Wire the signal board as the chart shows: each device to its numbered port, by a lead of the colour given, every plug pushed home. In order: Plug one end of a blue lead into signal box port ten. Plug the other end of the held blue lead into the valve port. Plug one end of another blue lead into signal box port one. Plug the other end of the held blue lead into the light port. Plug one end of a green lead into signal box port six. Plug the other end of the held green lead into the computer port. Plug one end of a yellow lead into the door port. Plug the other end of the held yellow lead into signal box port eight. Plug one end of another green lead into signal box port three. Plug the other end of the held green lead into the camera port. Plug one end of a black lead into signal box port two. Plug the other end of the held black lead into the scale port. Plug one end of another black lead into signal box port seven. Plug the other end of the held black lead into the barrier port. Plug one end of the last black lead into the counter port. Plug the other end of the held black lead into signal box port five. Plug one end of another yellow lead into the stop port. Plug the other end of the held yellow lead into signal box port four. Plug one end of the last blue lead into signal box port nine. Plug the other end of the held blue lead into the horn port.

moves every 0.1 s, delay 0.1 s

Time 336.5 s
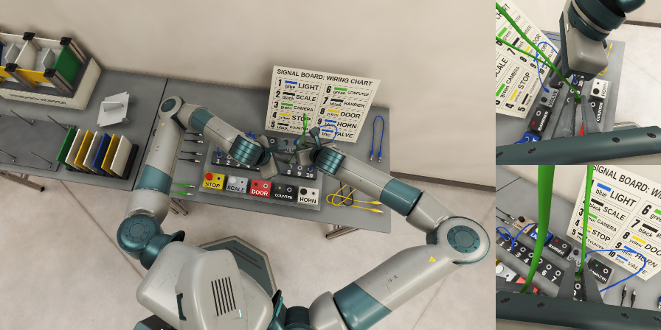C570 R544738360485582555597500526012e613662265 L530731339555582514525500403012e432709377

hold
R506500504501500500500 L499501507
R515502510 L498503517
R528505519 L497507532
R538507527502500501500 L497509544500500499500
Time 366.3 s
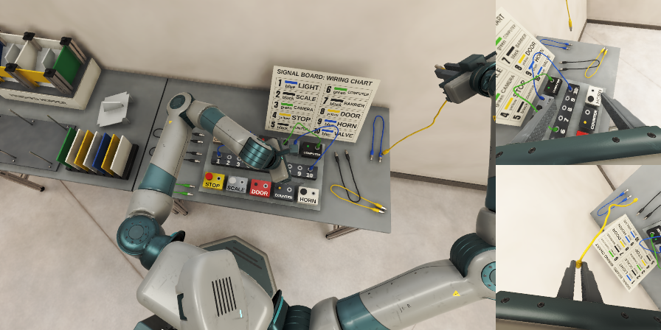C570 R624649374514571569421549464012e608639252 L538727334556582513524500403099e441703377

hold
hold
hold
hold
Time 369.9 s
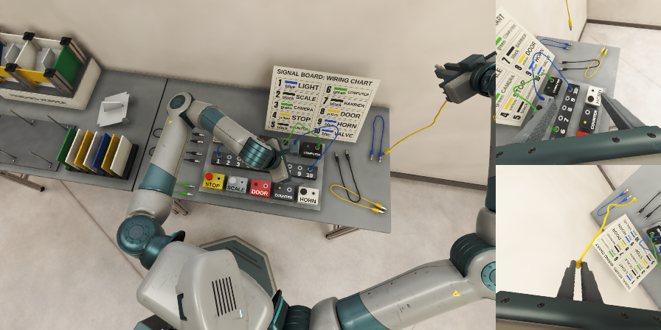C570 R624649374514571569421549464012e608639252 L538727334556582513524500403099e441703377

hold
hold
hold
hold
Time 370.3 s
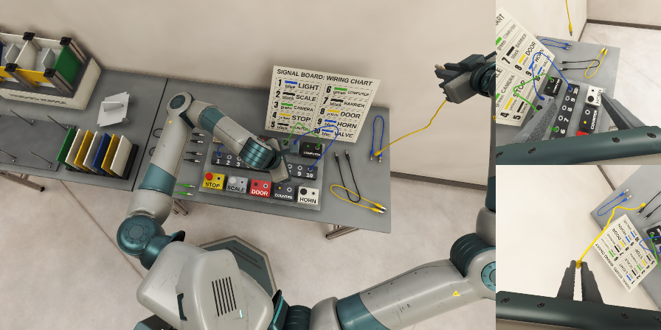C570 R624649374514571569421549464012e608639252 L538727334556582513524500403099e441703377

hold
hold
hold
hold
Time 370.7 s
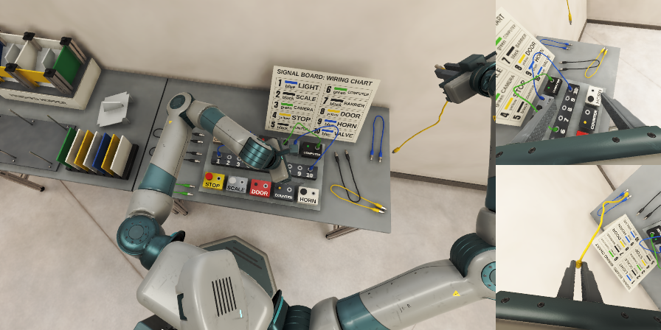C570 R624649374514571569421549464012e608639252 L538727334556582513524500403099e441703377

hold
hold
hold
hold
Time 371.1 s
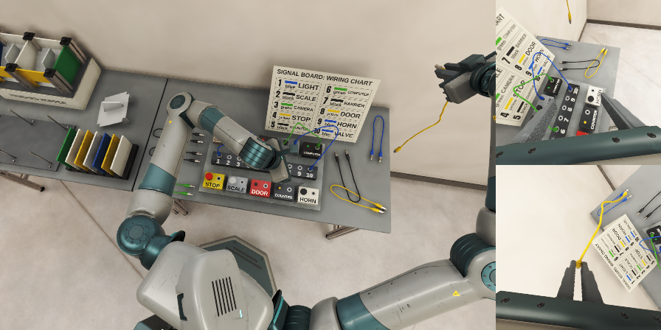C570 R624649374514571569421549464012e608639252 L538727334556582513524500403099e441703377

hold
hold
hold
hold
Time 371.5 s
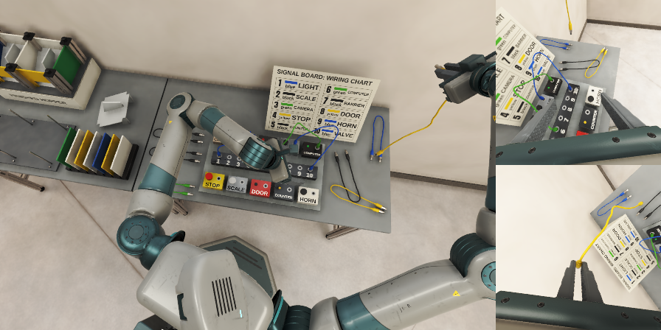C570 R624649374514571569421549464012e608639252 L538727334556582513524500403099e441703377

hold
hold
hold
hold
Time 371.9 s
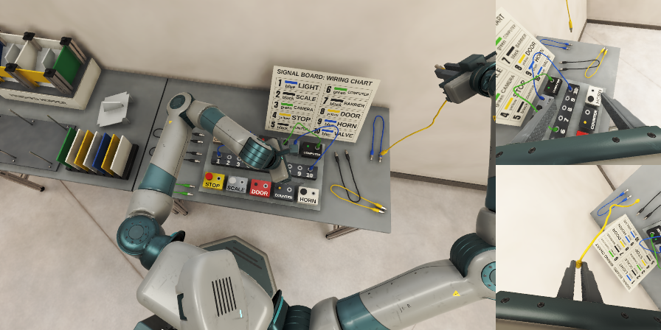C570 R624649374514571569421549464012e608639252 L538727334556582513524500403099e441703377

hold
hold
hold
hold
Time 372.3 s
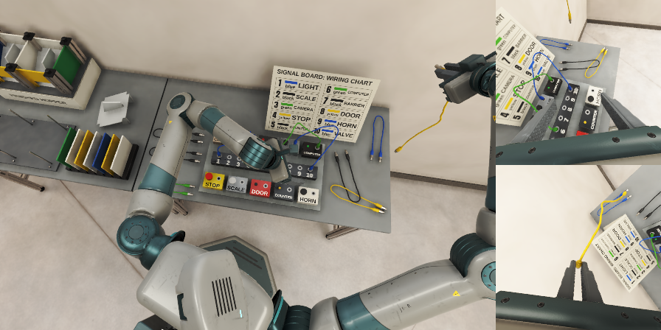C570 R624649374514571569421549464012e608639252 L538727334556582513524500403099e441703377

hold
hold
hold
hold
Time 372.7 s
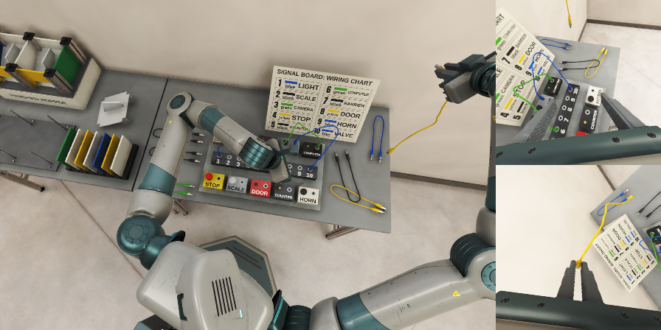C570 R624649374514571569421549464012e608639252 L538727334556582513524500403099e441703377

hold
hold
hold
hold
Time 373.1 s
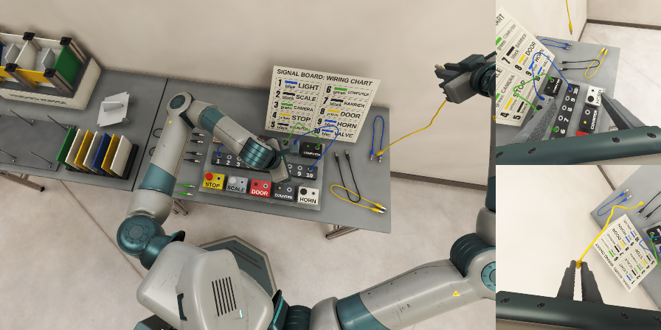C570 R624649374514571569421549464012e608639252 L538727334556582513524500403099e441703377

hold
R498498499500499499500
R495497498500497498500
R491496497500493497500
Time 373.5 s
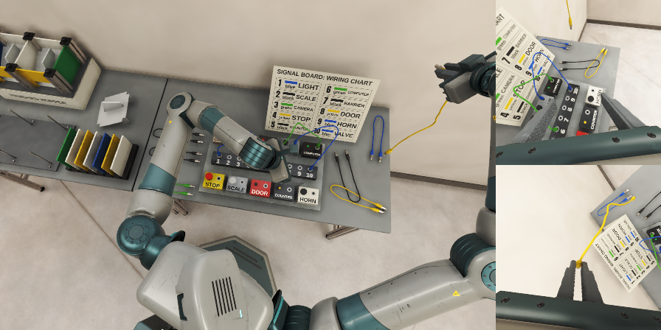C570 R624649374513571569421550464012e608639252 L538727334556582513524500403099e441703377

R484494494500489495500
R478492492499484493500
R471490489499481490500
R465489487500478489500
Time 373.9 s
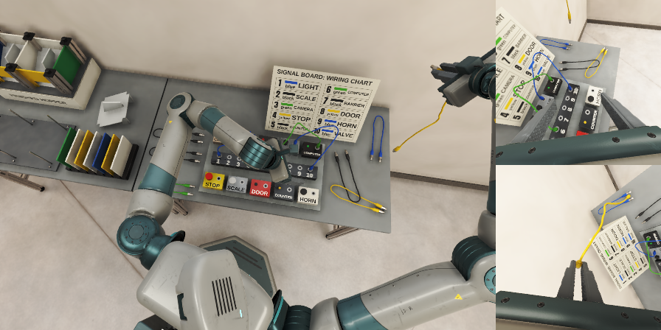C570 R619647373509571570429554454012e609640251 L538727334556582513524500403099e441703377

R460489485500478489500
R456488482501477489500
R451488481502477489500e503497488
R446488479502477489500
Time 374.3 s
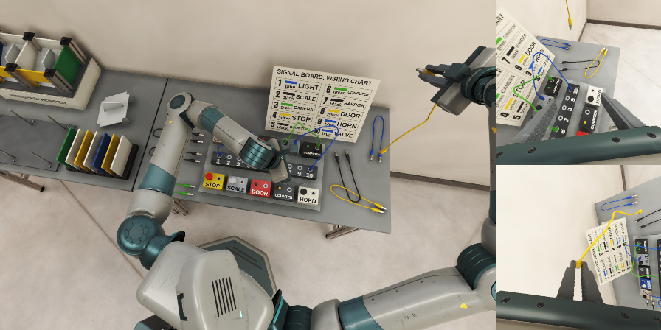C570 R607644368501570572450562440012e611639247 L538727334556582513524500403099e441703377

R441488477503478489500
R436489475504478489500
R433490475505478489500
R432491474505477489500 L499499499
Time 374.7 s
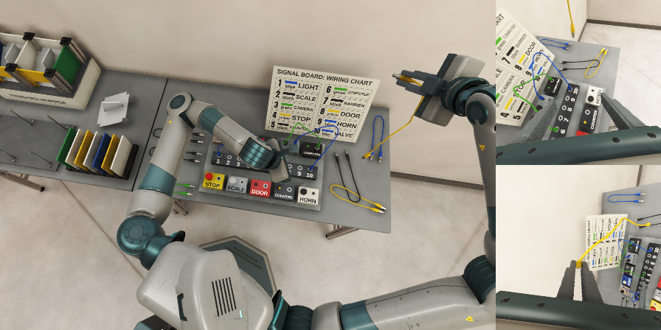C570 R588640361492568573474570433012e612638242 L537727334556582513524500403099e441703377

R432492473506477490500
R432493473506477490500
R434495473507478491500e502500494
R435496474508478492500
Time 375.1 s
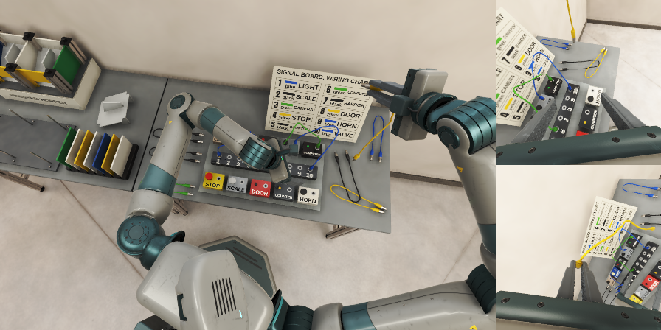C570 R567638353481564574500576435012e613638238 L538727334556582513524500403099e441703377

R439497474508478492500
R444498475509477493500
R450499477509477493500
R455500479509477494500
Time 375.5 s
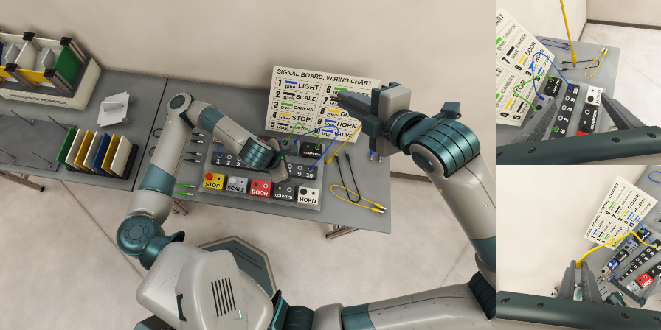C570 R548637345469559574522581445012e614639237 L537727334556582513524500403099e441703377

R461500481510478495500
R467501482509479495500e508516504
R472500484509481496500
R478500487507484497500
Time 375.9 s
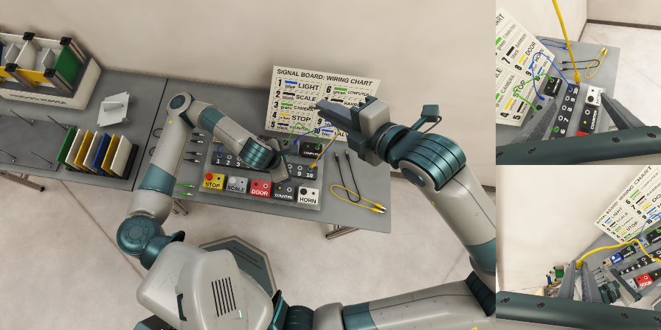C570 R536638339455554571539583461012e616643238 L538727334556582513524500403099e441703377

R484499490505488498500
R489500493504491499500
hold
hold
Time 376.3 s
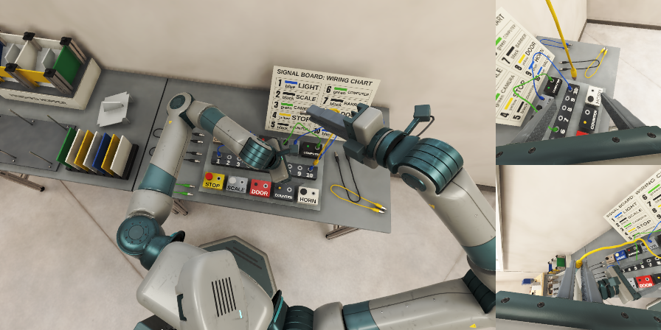C570 R531638336446551567545585472012e617647239 L538727334556582513524500403099e441703377

R497499498
hold
hold
hold
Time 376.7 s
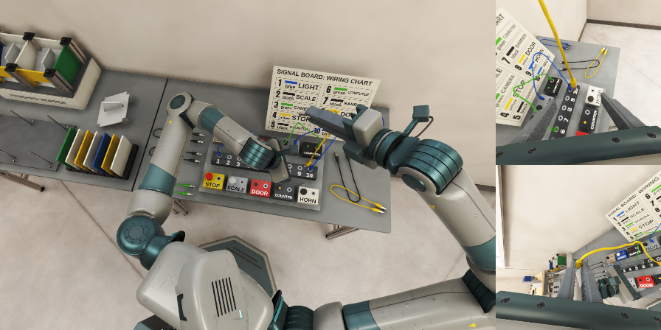C570 R531638336446550567546585473012e618647239 L538727334556582513524500403099e441703377

hold
hold
hold
hold
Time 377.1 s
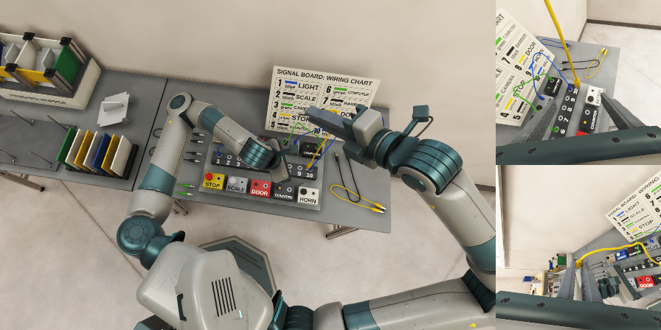C570 R531638336446550567546585473012e618647239 L538727334556582513524500403099e441703377

hold
hold
hold
hold
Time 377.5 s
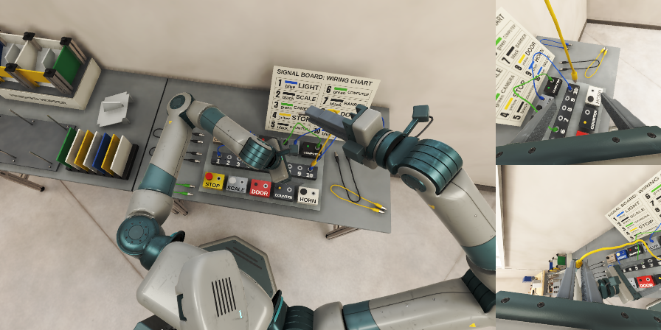C570 R531638336446550567546585473012e618647239 L538727334556582513524500403099e441703377

hold
hold
hold
hold
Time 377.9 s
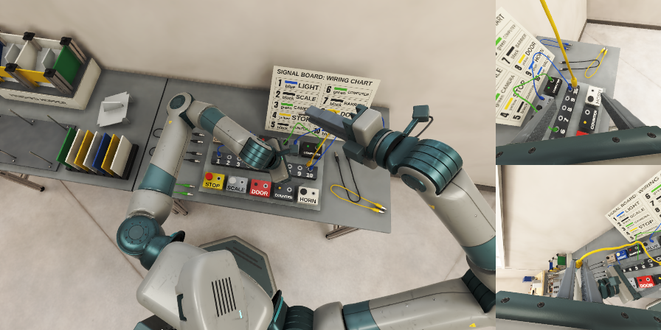C570 R531638336446550567546585473012e618647239 L538727334556582513524500403099e441703377

hold
hold
hold
hold
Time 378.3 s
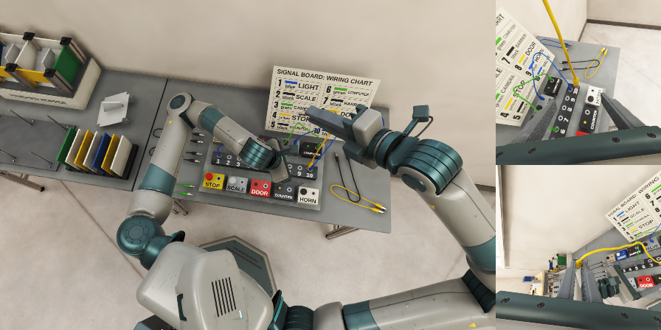C570 R531638336446550567546585473012e618647239 L538727334556582513524500403099e441703377

hold
hold
hold
hold
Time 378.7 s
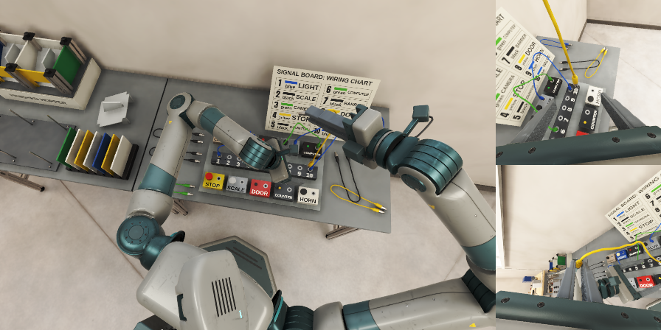C570 R531638336446550567546585473012e618647239 L538727334556582513524500403099e441703377

hold
hold
hold
hold
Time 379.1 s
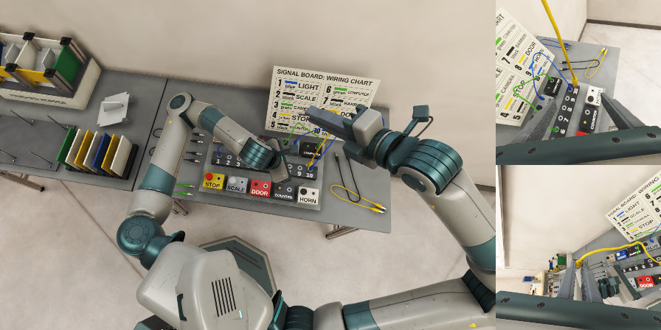C570 R531638336446550567546585473012e618647239 L538727334556582513524500403099e441703377

hold
L505500501
L513500504
L525501507
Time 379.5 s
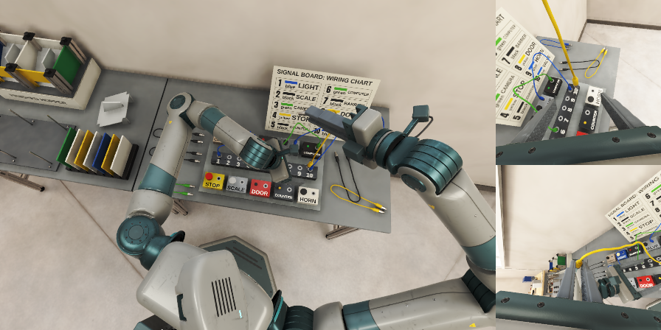C570 R531638336446551567546585473012e618647239 L538727334556582513524500403099e441703377

L533501510
L533500509
L528499507501500499500
L517499504
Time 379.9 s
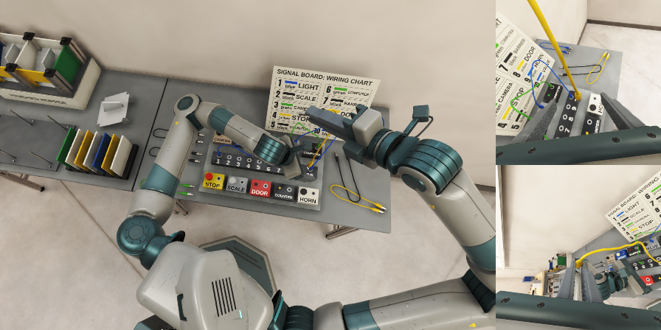C570 R531638336446551567546585473012e618647239 L548728338555582513524500403099e447703375

hold
L501499500
L499499499500500500460
L499499499500500500460
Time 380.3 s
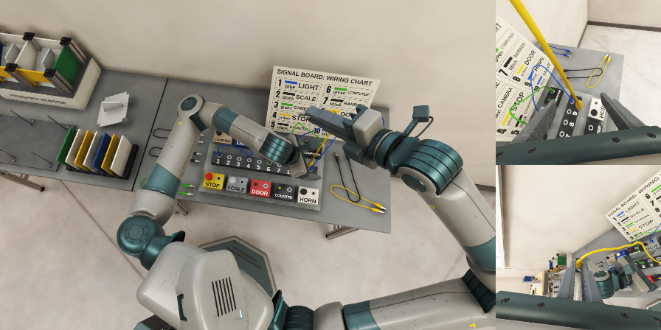C570 R531638336446550567546585473012e618647239 L552728338556582514524500403099e450703375

L499499499500500500460
L499499499500500500460
L498499499500500500460
L498499499500500500471
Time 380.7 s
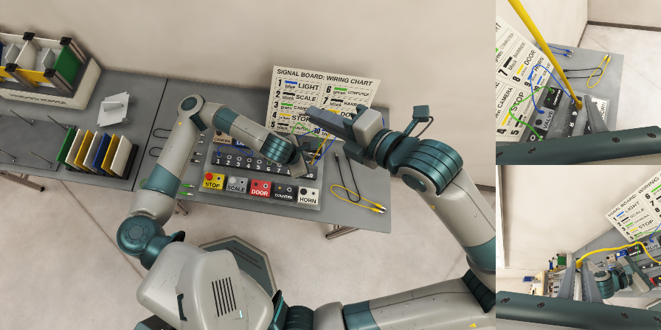C570 R531638336446550567545585473012e618647239 L552728338556582514524500403018e450703375

hold
L499499500
hold
hold
hold
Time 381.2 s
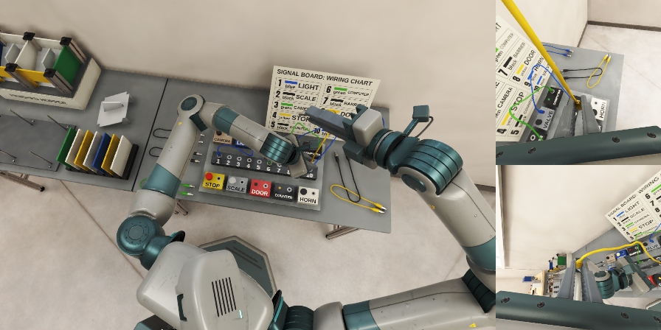C570 R531638336446550567546585473012e618647239 L552728338556582514524500403012e450703375

R500508499501499497500 L498500503
R501518499502498494500 L498503508
R503532498503496489500 L497506515
R505542497504495485500e506512498 L497509520
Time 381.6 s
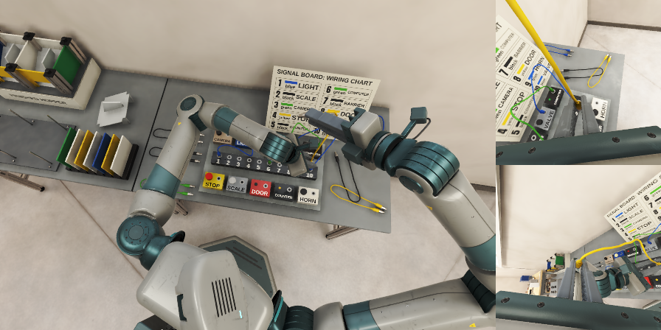C570 R531641336447551567549584475012e618648239 L552728340556582514524500403012e449703375

R506550497504493481500e506513498 L496510525
R507554496504492478500e506513498 L496511528
R507557496504491477500e506514500 L494511529
R507558496504491477500 L493512530500499499500
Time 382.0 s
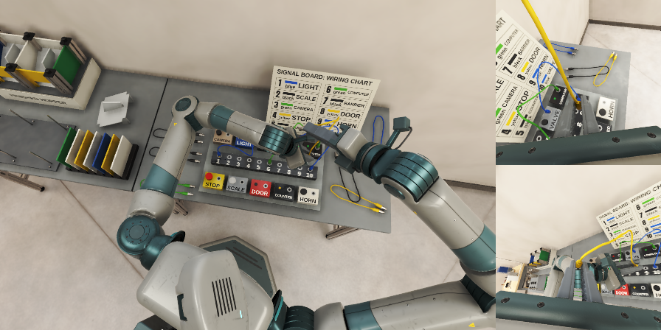C570 R534657335453559566567572483012e621652237 L551732348556582514524500403012e444706376

R507558496503490477500 L490512529
R508558496503490477500 L486511527
R508559496502490477500e504513505 L482510523501499500500
R507559496502489478500 L479508518
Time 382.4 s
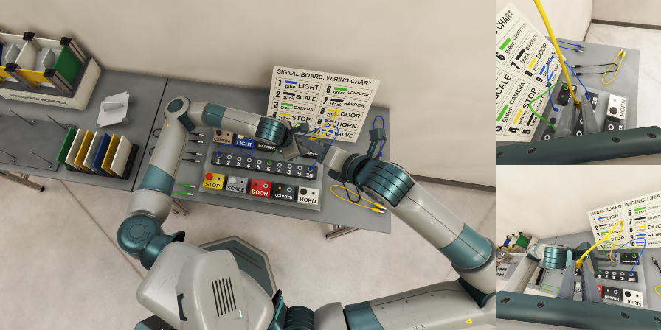C570 R537677334462567564584554494012e622657238 L548736357556582514524500403012e437709377

R505559497501489478500 L480505513
R503558498501488478500 L484503509
R501558500501488478500e497511520 L489502505
R498558501500488478500e496510524
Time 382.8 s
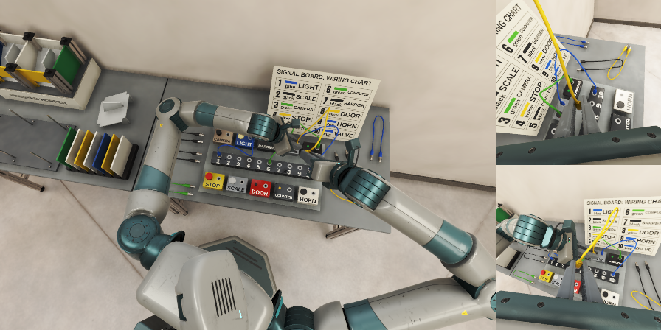C570 R539696333471574561595531506012e623661241 L542738362556582515525501403012e429711377

R493558503499487479500e491508532
R488557506499488480500e488509539
R483555508499489483500e484512544
R480553510499492487500e484515544
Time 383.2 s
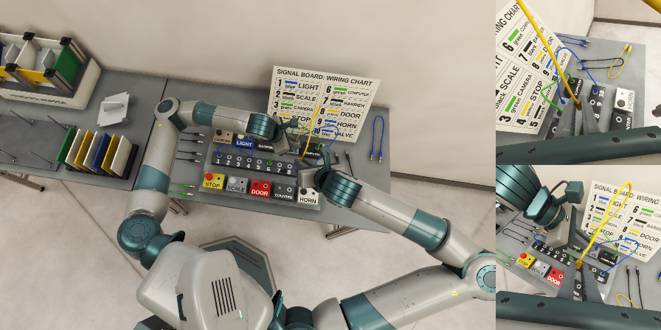C570 R537715335481580557598509520012e621664250 L542738362556582515525501403012e428711377

R480545509500495492500
R483535507
R489521504500499498500
hold
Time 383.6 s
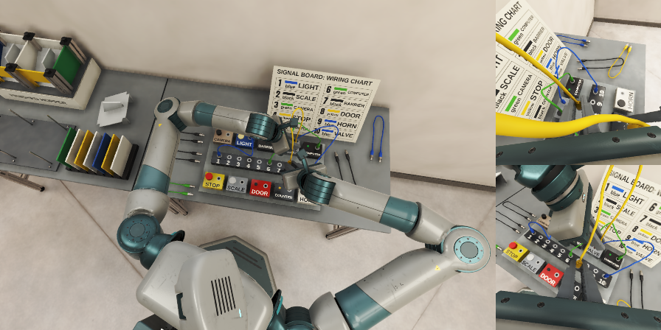C570 R531729338485582555597500525012e616669262 L541738362556582515525500403012e428711377

hold
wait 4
R500499499 L500499499
R501500500
hold
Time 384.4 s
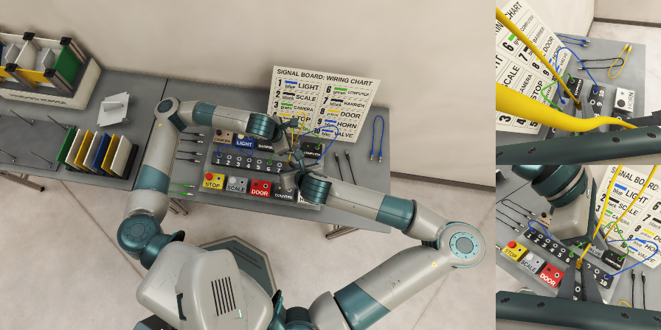C570 R530731339486582555597500526012e615670265 L541738362556582515525501403012e428711377

L500499499
R499499499
hold
hold
R507501495 L498503494
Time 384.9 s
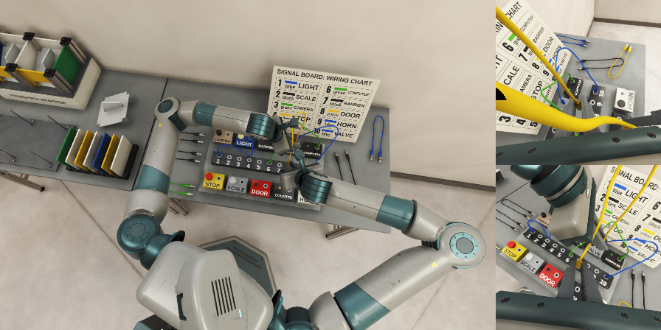C570 R530731339486582555597500526012e616670264 L542738362556582515525501403012e428711377

R516503491 L497508488
R529507485 L496518481500500499500
R540509480 L497528478
R549511475e528516441 L499539482500500498500
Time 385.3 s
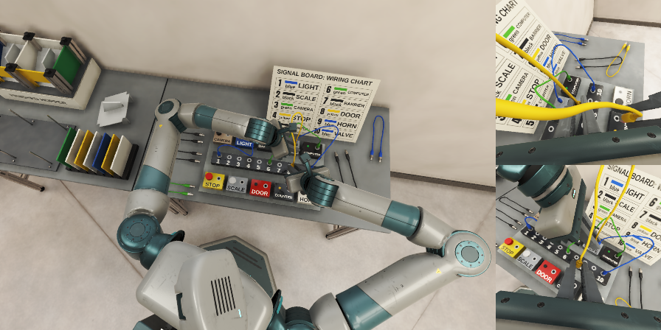C570 R536733336486582555597500526012e618672260 L541742359556581515525500403012e428713377

R554512473e528518433 L501546488
R554513473e525518431 L503549494500500498500
R551513474e519517435 L504547498
R543511479 L503540500
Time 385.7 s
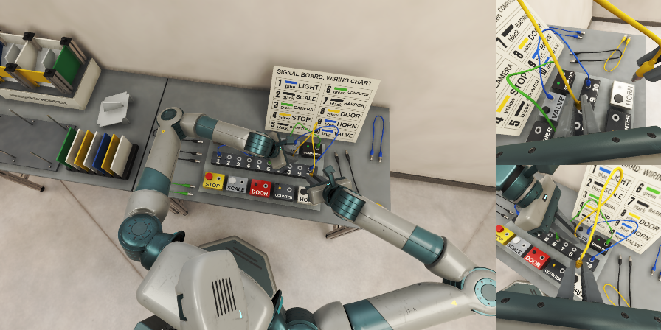C570 R553737328485582555597500526012e627677240 L542757355557581515525500403012e427722375

R533508484 L502530500
R520504490 L501518500
hold
L499502500
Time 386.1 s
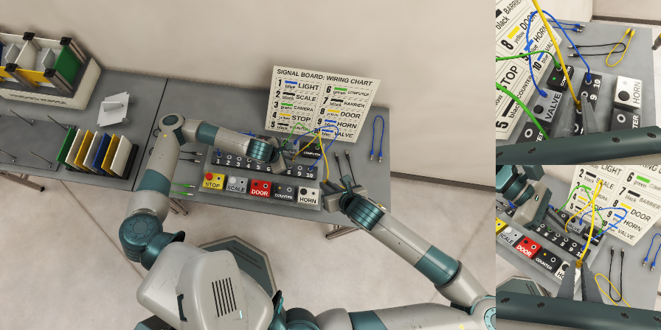C570 R564740323485582555597500526012e631681224 L543766355558580515525500403012e425730373

hold
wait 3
R498499499501500500500
hold
hold
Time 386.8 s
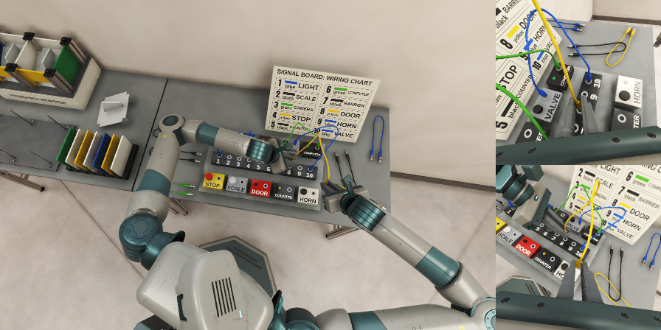C570 R564740323486582555597500526012e631682223 L543767355558580515525500403012e425730373

hold
R498499500 L497504499
L496508499
L497511499
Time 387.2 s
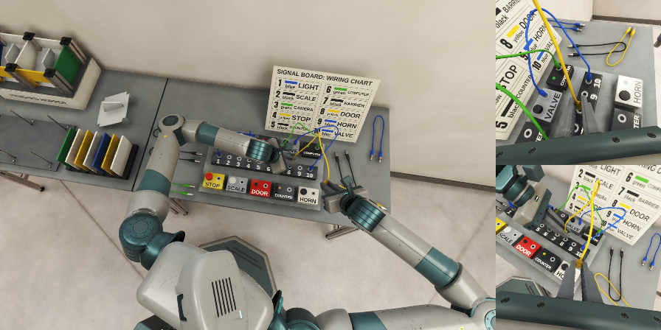C570 R564740323486582556597500526012e631682223 L542767355558580515525500403012e425730373

L499510500
L501508500
L502507500
L501506500
